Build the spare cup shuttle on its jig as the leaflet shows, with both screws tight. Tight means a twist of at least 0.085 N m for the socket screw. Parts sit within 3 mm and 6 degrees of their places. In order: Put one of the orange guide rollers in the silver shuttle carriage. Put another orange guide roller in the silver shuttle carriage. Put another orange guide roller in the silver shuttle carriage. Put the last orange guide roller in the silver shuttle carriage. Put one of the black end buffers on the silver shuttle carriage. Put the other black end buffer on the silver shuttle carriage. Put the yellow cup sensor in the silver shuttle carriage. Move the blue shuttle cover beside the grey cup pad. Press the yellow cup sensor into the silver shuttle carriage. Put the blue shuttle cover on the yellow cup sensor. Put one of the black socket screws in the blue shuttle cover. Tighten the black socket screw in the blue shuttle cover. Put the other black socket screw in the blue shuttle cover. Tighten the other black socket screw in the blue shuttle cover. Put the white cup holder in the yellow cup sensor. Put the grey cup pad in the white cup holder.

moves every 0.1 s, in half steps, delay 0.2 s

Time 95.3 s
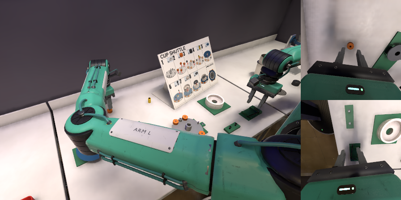C539 R620622397500600500439500579037e707565429 L447638413501600500561499421037e464577321

L503510501
hold
hold
hold
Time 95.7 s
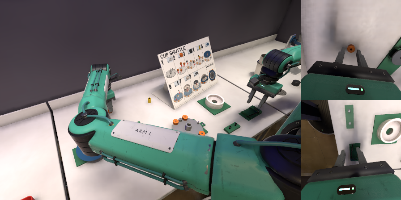C539 R620622397500600500439500579037e707565429 L446644414501600500562500421037e465579322

hold
L501502497
L501508497
L503512498
L504514499
L504514499
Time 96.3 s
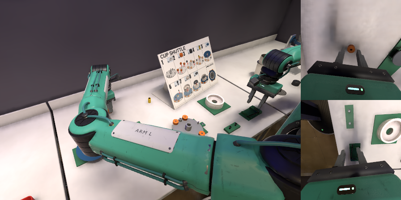C539 R620622397500600500439500579037e707565429 L446644414500600500562500421037e465580322

L503510498
L503504498
hold
hold
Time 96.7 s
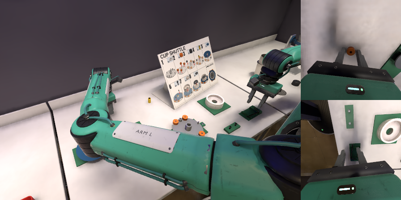C539 R620622397500600500439500579037e707565429 L447648414501600500562500421037e466581323

hold
hold
hold
L502496499
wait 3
L502498499500500500494
hold
